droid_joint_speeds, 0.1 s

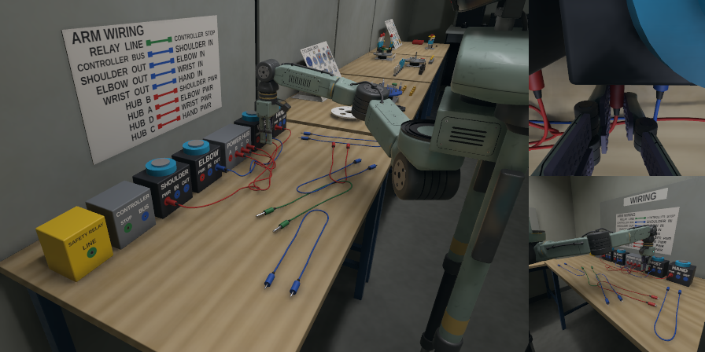R joints 62 100 -86 62 97 -98 0, 780 -327 59, 0 0 -100, 0 -100 0, 12. Torso joints 619. Base. Camera 208 786 547, 41 -79 -46, -88 -47 0

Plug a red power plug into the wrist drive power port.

[-0.10, -0.01, -0.01, -0.18, -0.03, -0.01, -0.08, 1.00, 0.000, 0.000, 0.000, 0.00]
